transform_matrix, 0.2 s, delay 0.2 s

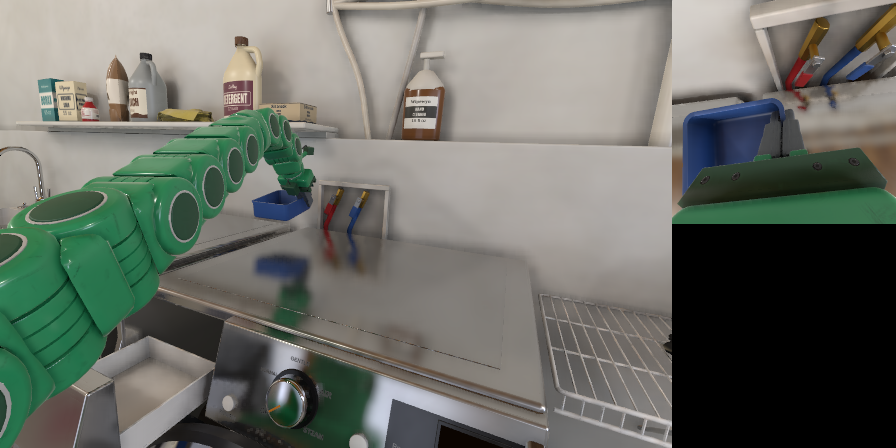R 1017 236 1108, 69 5 -72, 6 -100 0, 6. Camera 99 -320 1263, 88 43 -20, 45 -89 4
matrix: 0.720 0.063 0.691 1.017 0.042 -0.998 0.047 0.236 0.693 -0.005 -0.721 1.108; gripper: 0.006

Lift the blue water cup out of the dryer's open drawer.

matrix: 0.682 0.085 0.726 1.033 0.052 -0.996 0.068 0.239 0.729 -0.008 -0.684 1.100; gripper: 0.000
